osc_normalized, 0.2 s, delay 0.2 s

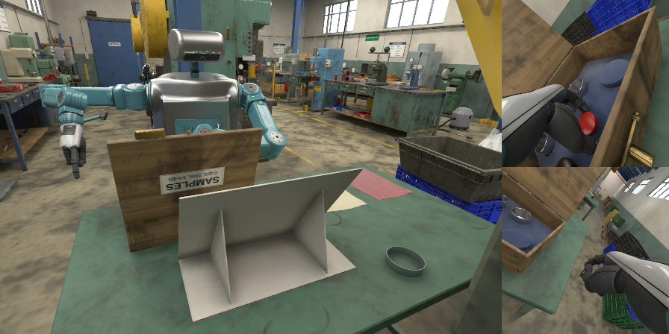R 418 -386 159, 0 0 -100, 100 -2 0, 0, tips 33 78 95, 29 110 121, 6 40 64. L 468 -44 42, 0 0 -100, -94 34 0, 56, tips 15 -11 124, 22 -82 125, 4 -82 125. Base. Camera 1305 -43 502, -90 22 -38, 23 97 2

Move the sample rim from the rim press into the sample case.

[0.000, 0.000, 0.000, 0.000, 0.000, 0.000, 1.00, 0.000, 0.000, 0.000, 0.000, 0.000, 0.000, 0.000, 0.000, 0.000, -0.003, 0.010, 0.219, 0.000, 0.000, 0.014, -0.18, 0.000, 0.000, 0.000, 0.000, 0.000, 0.000, 0.000, 0.000, 0.000, 0.000, 0.000, 0.000]
